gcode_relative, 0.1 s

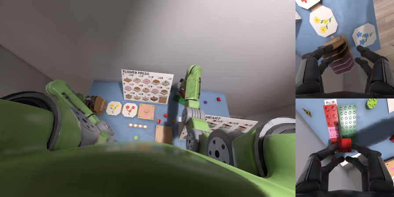R 547 -246 903, 0 1 -100, -87 49 1, 26, tips 18 -20 147, 18 22 146, -18 9 143, -18 -8 142. L 291 473 991, -1 0 -100, -89 45 0, 58, tips 19 37 146, 18 -37 147, -18 -37 147, -18 37 146. Base. Camera 93 7 1666, 41 4 -91, 11 -99 0

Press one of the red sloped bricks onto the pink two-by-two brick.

T1 G91 G1 X4.6 Y-4.4 Z-4.6 A-0.2 B0.0 C0.3 S11.9
T2 G91 G1 X0.0 Y0.0 Z0.0 A0.0 B0.0 C0.0 S57.5
